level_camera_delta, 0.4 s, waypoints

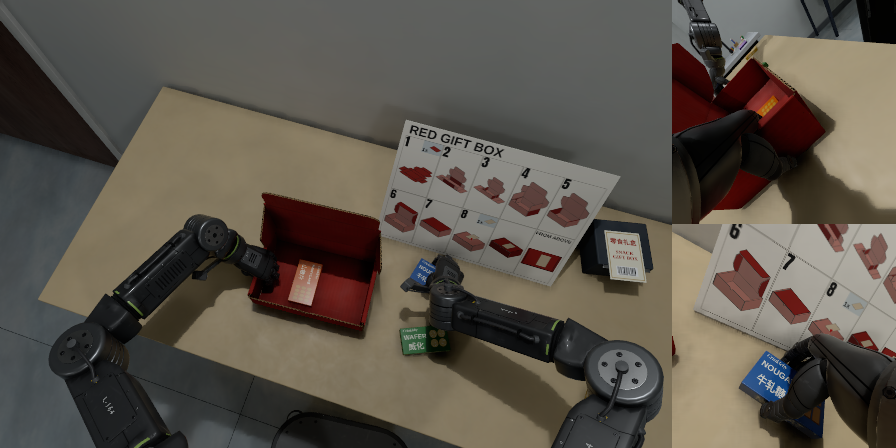R 217 1011 301, -17 98 12, 52 -2 86, 55, tips 13 4 105, 18 71 106, 3 72 105, -11 70 102, -23 70 92. L -170 1013 295, 0 100 0, -95 0 31, 3, tips 13 -32 104, 18 -48 104, 4 -48 103, -11 -48 103, -23 -48 92. Base. Camera 1027, 0 92 39, 100 0 0

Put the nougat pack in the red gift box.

R500490500500500500482t500516499i500491499m500494499r500498500l500501500 L500500500500499500497t505472485i499518491m500508495r500500499l500500500 B500500500
